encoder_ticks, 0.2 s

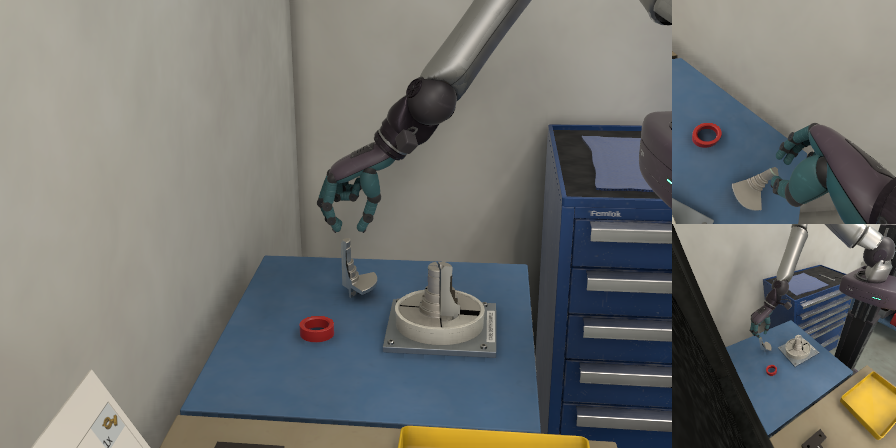R joints 63 62 36 102 20 -12 -66, 540 -246 127, 7 -1 -100, 99 -16 7, 24, tips 15 28 124, 23 66 125, 6 67 125, -10 40 66, -21 39 60. Torso joints 887. Base. Camera 576 1156 690, -1 -93 -37, -100 2 -3
2763,2757,2461,3209,2280,1907,1302,24,15,28,124,23,66,125,6,67,125,-10,40,66,-21,39,60,887,0,0,2048

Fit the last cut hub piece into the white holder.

2754,2759,2454,3210,2295,1887,1314,23,15,28,124,23,66,125,6,66,125,-10,40,66,-21,39,60,887,0,0,2048
